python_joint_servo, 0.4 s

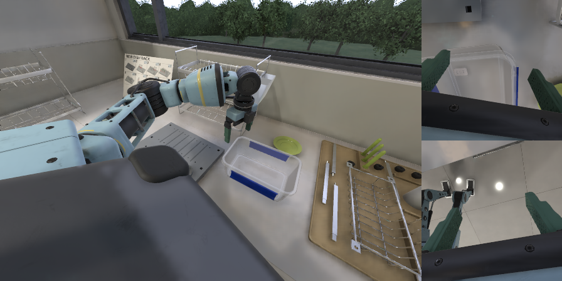R joints 125 79 -74 123 108 -111 36, 353 -381 1108, 0 0 -100, 20 -98 0, 90. L joints 105 53 -74 96 85 -100 129, 524 317 983, 0 0 -100, 100 -5 0, 110. Torso joints 434. Base. Head 49 43. Camera 153 63 1350, 48 55 -68, 75 -66 0
right.servo_j([2.189, 1.378, -1.293, 2.152, 1.886, -1.943, 0.636])
right.gripper.move(0.090)
left.servo_j([1.824, 0.919, -1.283, 1.678, 1.492, -1.737, 2.259])
left.gripper.move(0.110)
torso.move(0.434)
base.move(0.000, 0.000, 0.000)
head.move(0.852, 0.752)

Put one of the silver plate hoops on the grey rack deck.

right.servo_j([2.188, 1.381, -1.293, 2.151, 1.886, -1.942, 0.632])
left.servo_j([1.825, 0.917, -1.284, 1.679, 1.491, -1.739, 2.261])
base.move(0.006, -0.050, -0.118)
head.move(0.851, 0.751)
